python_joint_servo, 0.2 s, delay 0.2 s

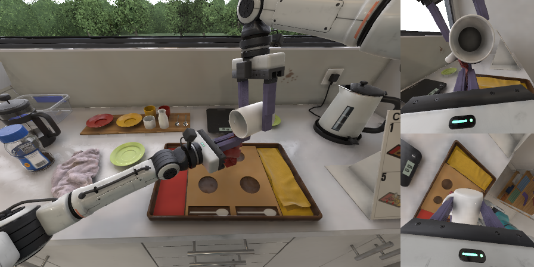R joints 115 16 -110 56 120 -110 104, 510 -176 214, -26 -12 -96, -88 -37 29, 76. L joints 51 21 -70 96 54 -7 0, 529 -166 148, 41 -91 -1, -91 -41 0, 4. Torso joints 334. Base. Head -3 39. Camera 156 -4 465, 78 -4 -63, -5 -100 0
right.servo_j([2.014, 0.283, -1.913, 0.985, 2.097, -1.924, 1.824])
right.gripper.move(0.076)
left.servo_j([0.891, 0.368, -1.215, 1.668, 0.946, -0.126, 0.006])
left.gripper.move(0.004)
torso.move(0.334)
base.move(0.000, 0.000, 0.000)
head.move(-0.053, 0.680)

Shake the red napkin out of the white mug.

right.servo_j([2.017, 0.285, -1.909, 0.983, 2.101, -1.924, 1.822])
right.gripper.move(0.037)
left.servo_j([0.892, 0.366, -1.216, 1.666, 0.945, -0.127, 0.006])
left.gripper.move(0.002)
